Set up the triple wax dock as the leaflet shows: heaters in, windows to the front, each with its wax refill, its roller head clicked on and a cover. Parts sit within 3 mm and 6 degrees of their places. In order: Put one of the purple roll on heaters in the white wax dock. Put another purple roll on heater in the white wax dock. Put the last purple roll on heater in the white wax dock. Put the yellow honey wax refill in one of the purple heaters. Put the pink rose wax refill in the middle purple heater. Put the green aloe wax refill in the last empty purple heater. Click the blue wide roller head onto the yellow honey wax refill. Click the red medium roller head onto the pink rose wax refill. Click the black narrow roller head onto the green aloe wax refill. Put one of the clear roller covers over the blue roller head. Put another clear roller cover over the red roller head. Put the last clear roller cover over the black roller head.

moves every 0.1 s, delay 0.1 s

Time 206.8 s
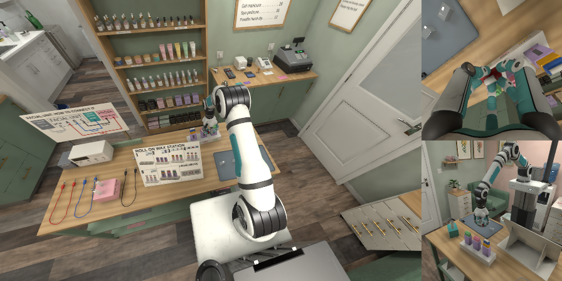C553 R500699427501600499474501597016t500482646i526492646m509512645r491512645l474492645e522574349 E486553

R480497528i486502494m497491495
R480503528
R482507525
R485509522
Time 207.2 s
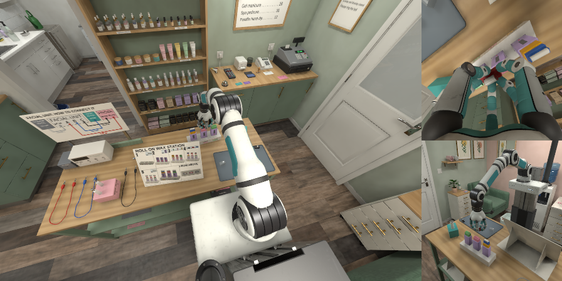C553 R491698439502600498472502596016t500482646i526492646m509512645r491512645l474492645e518586353 E486553

R490512515
R495512507m498491496r503491495l514502494
R499507502
R501501500
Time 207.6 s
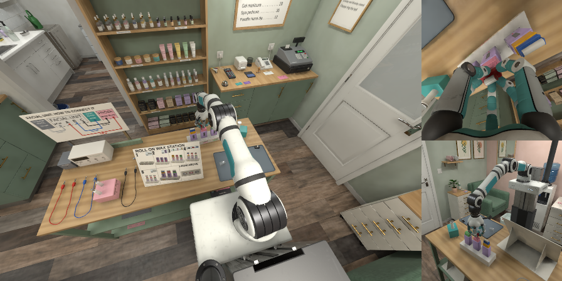C553 R487703445502600498472502596016t500482646i526492646m509512645r491512645l474492645e515599356 E486553

hold
hold
hold
R503500498501499500500
R503501497502498500500r502491496
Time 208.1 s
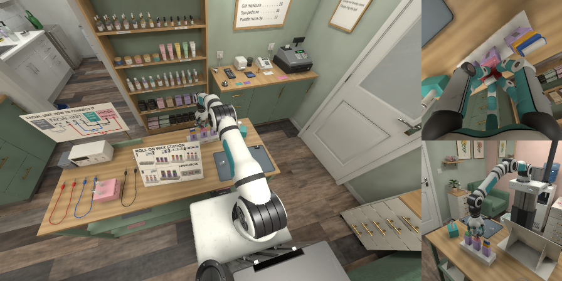C553 R487704445501600499471501596016t500482646i526492646m509512646r491512645l474492645e515600357 E486553

R503502497
R502502498
R502501499t500512493m498491496l514501494
R502501499
